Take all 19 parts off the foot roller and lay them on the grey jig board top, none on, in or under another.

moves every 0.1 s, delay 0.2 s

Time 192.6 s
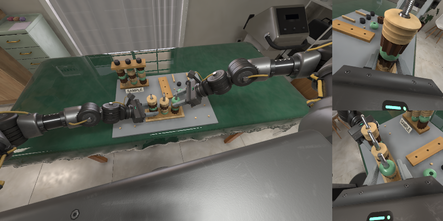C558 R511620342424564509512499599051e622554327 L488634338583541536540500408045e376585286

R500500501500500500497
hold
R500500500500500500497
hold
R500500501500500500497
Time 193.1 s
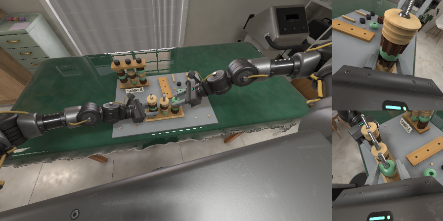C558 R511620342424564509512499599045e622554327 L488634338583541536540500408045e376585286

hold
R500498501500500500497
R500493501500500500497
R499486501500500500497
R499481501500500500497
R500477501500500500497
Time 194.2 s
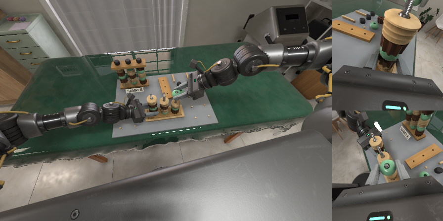C558 R511605342424565509511500599043e623545326 L488634338583541536540500408045e376585286

R501477502500500500497
R506480506500499500497
R514489513500499500497
R523500522500498501500
R528513527500497501500e514506488
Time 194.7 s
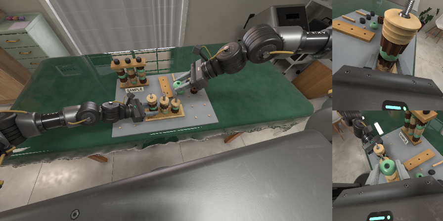C558 R513594344424565508511499599043e626539323 L488633338583541536540500408045e376584286

R529521528500496500500
R524529523
R518538516500499500500
R513543511
R509544508
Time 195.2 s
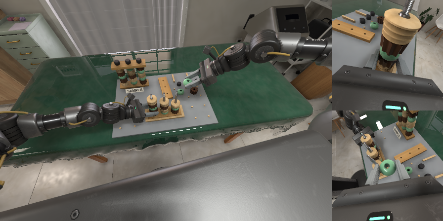C558 R525605355424564505506500600043e630544320 L488634338583541536540500408045e376585286

R505542505500499500500
R504541503
R503538502
R502532501e493513505
R501525501
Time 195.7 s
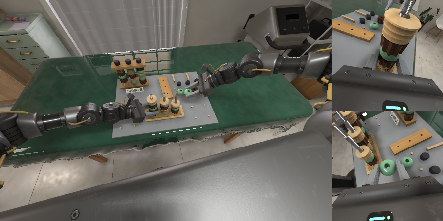C558 R529629359423564503504500600043e628556322 L488634338583541536540500408045e376585286

R500521501500500499497
R500518500500500499497
R500516500
R500515500500500500497
R500512500500500501497
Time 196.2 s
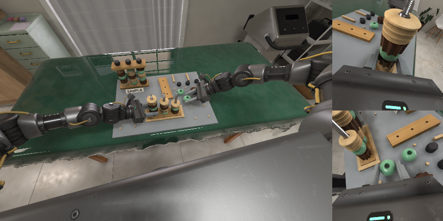C558 R529641359424565503504500600043e625561324 L488635338583541536540500408045e376585286

R500509499
hold
R500501500500501500497
hold
R501500501500500500500
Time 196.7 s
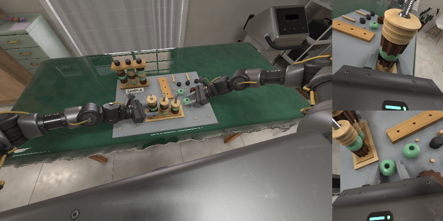C558 R529645359423564504505500600043e624564324 L488635338583541536540500408045e376585286

hold
hold
R500500500500500500510
hold
hold
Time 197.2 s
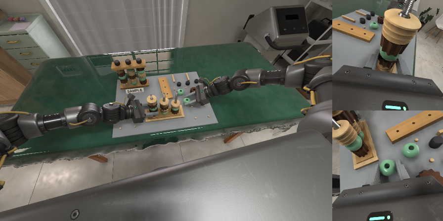C558 R529645359423564504505500600043e624564324 L488635338583541536540500408045e376585286

hold
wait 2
R500496500e503501499
R501491500
R503483500
R504476500500500500503
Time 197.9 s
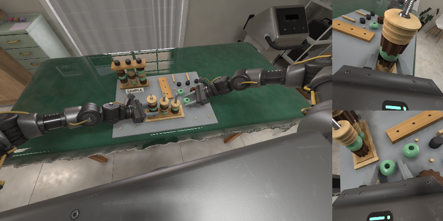C558 R529642359423564504505500600053e625562323 L488633338583541536540500408045e376584286

R501473494
R497473487500501499500
R490475479500502500500
R485479472500503500500
R481482469499503500500
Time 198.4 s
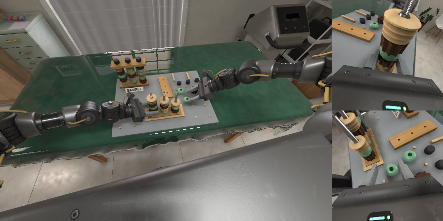C558 R530630356424564504505500600056e629556320 L488633338583541536540500408045e376584286

R480483471500503500500
R479490478500502500500
R478497486500502500500
R481504494
R485507500
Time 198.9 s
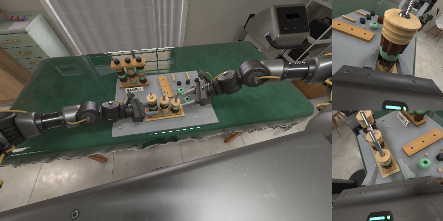C558 R520621341424565509511499599056e628555321 L488633339583541536540500408045e376584286

R487508502e487503511
R488508502
R490507502
R492507502
hold
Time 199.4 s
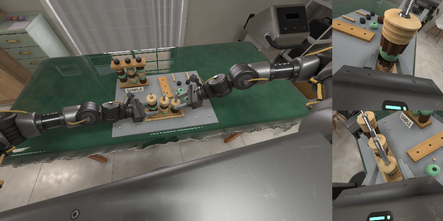C558 R512625341424565509512500599056e622558326 L488633338583541536540500408045e376584286

hold
R500500500
hold
hold
R500500500500500500497
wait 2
R500500501500500500497
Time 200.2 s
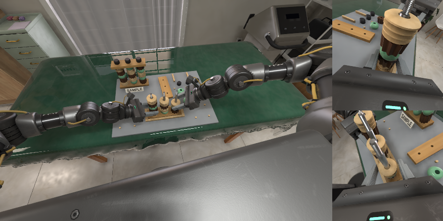C558 R510626341424565509512500599056e621559327 L488633338583541536540500408045e376584286

hold
R500500500500500500497
hold
R500500500500500500497
hold
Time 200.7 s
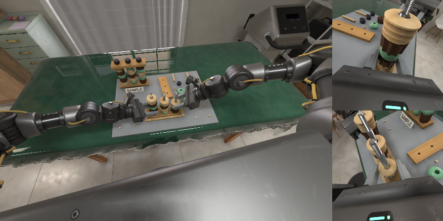C558 R510626341424565509512499599047e621559327 L488633338583541536540500408045e376584286

R500501501500500500497
hold
R500501501500500500497
R500498501500500500497
R500494501500500500497
R500488500500500500497
R500482500500500500497
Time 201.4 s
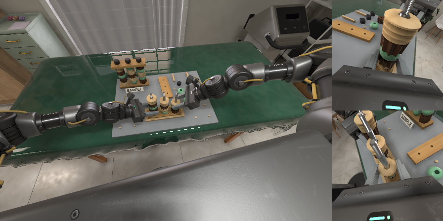C558 R510625342424564509512499599046e621558327 L488633338583541536540500408045e376584286

R500478500500500500497
R500478500499500500497
R500477500500500500497
R500477500500500500497
R500478500500500500497e500484500
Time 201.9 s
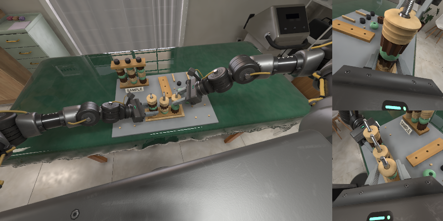C558 R510616341424565509512500599046e623553326 L488633338583541536540500408045e376584286

R499479500500499500497
R499478500500499500497
R500478500
R501477500
R500478500500500500497
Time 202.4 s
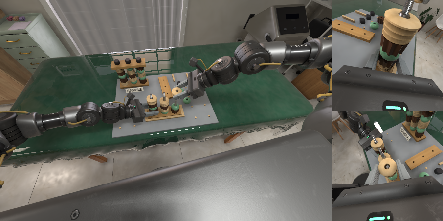C558 R510605341424564509511500599046e623546326 L488633338583541536540500408045e376585286

R505481503500500500497
R514486509500500500497
R525493515
R533501519
R537507522
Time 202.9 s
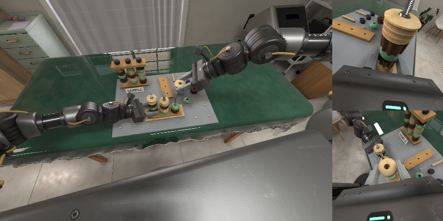C558 R516595344424565509511500599046e628541321 L488633338583541536540500408045e376585286

R538512522e519505479
R536517521
R532522520
R526529517
R521536514
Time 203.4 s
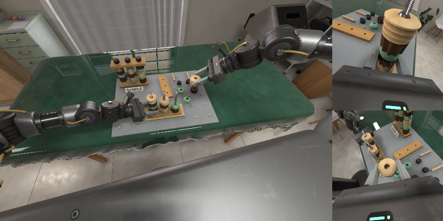C558 R534600355424564509511500599046e637543312 L488632338583541536540500408045e376584286

R516540511
R513542509
R509541507e495511505
R507540505
R505535504
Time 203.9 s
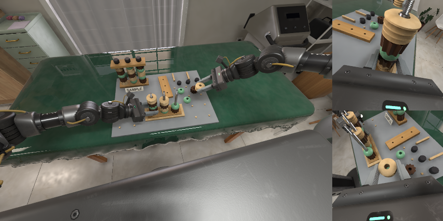C558 R542618360424564509511500599046e637550312 L488632338583541536540500408045e376584286

R504530502
R503523501
R502520500
R501517500
R500516500
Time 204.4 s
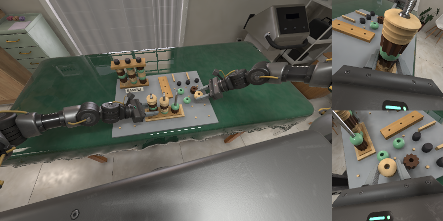C558 R544636361424564509511500599046e634557315 L488633338583541536540500408045e376584286

R500515500
R500512500
R501508500
R501504500500501500497
R500501501500500500497
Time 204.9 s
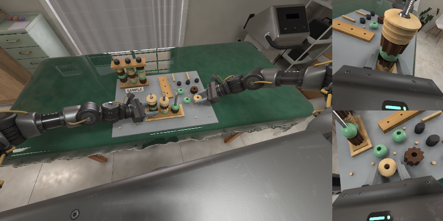C558 R544643361424564509511500599046e633561316 L488633338583541536540500408045e376584286

R500500500500500500497
hold
R500500500
R500500501500500500497
R500500501500500500497
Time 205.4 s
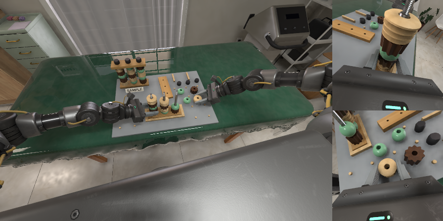C558 R545643361424564509512499599046e633561316 L488633338583541536540500408045e376584286

R500500500500500500497
R500500500500500500497
R500500500500500500497
R500500500500500500509
hold
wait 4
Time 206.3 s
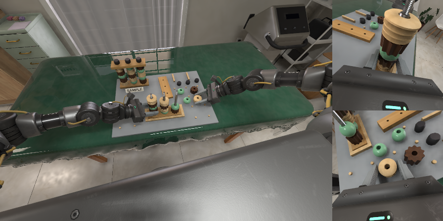C558 R545643361424564509512499599055e633561316 L488633338583541536540500408045e376584286

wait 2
R501496500
R502491500
R504482500
R504476498499500500505
R497474492
R487479486
R477486480500500500497
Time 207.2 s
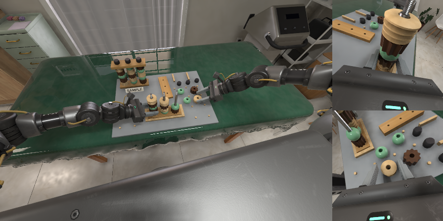C558 R546635360424564509512500599055e636557313 L488633338583541536540500408045e376584286

R470491477e496497505
R466493475
R465493475
R467495476
R468497478
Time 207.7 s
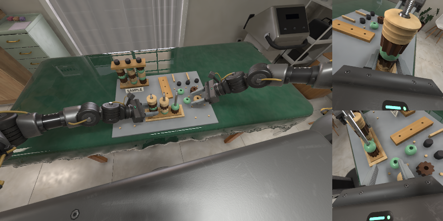C558 R532629349424565509512500599057e634557315 L488634338583541536540500408045e376585286

R472501484e484504516
R476505490
R481507497
R484509500
R486509502
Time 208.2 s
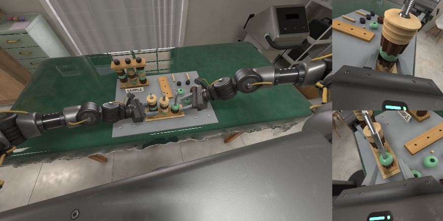C558 R518629341424565509512500599057e626559323 L488633338583541536540500408045e376585286

R487508501
R489507502
R492505502
R495503501
hold
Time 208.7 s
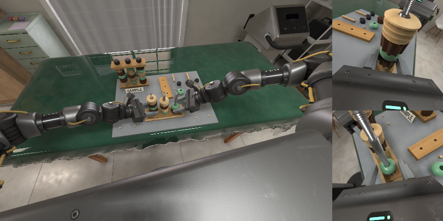C558 R511633341424564509512500599057e621562327 L488633338583541536540500408045e376585286

hold
hold
R500500500500500500497
R500500500500500500497
R500500500500500500497
hold
